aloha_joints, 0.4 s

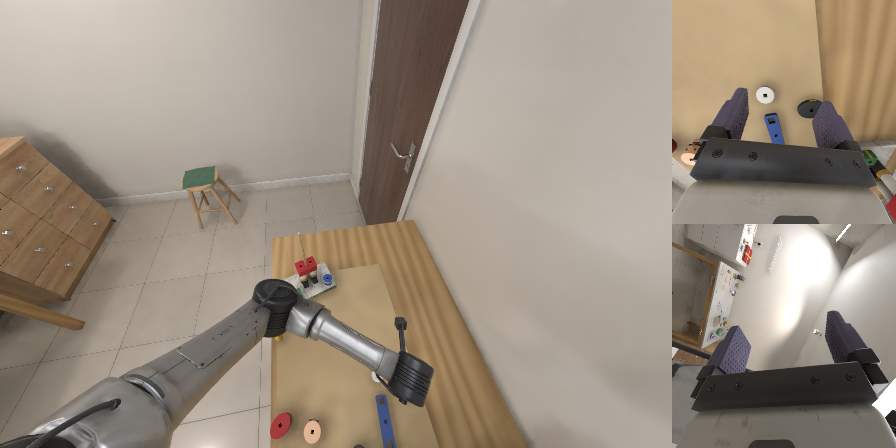R joints 139 6 9 103 143 -54 102, -157 -241 988, -85 49 -20, -41 -35 84, 94. L joints 50 6 -91 99 -144 95 103, 375 -76 124, 25 5 -97, 18 -98 0, 80. Torso joints 489. Base. Head 25 51. Camera 229 32 832, 57 27 -78, 43 -90 0
[0.873, 0.104, -1.593, 1.733, -2.521, 1.654, 1.794, 0.86, 2.422, 0.113, 0.153, 1.792, 2.502, -0.936, 1.784, 1.00, 0.489, 0.000, 0.000, 0.000, 0.441, 0.891]

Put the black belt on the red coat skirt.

[0.867, -0.092, -1.695, 1.485, -2.520, 1.593, 1.984, 0.86, 2.422, 0.113, 0.153, 1.793, 2.502, -0.935, 1.784, 1.00, 0.489, 0.000, 0.000, 0.000, 0.441, 0.891]
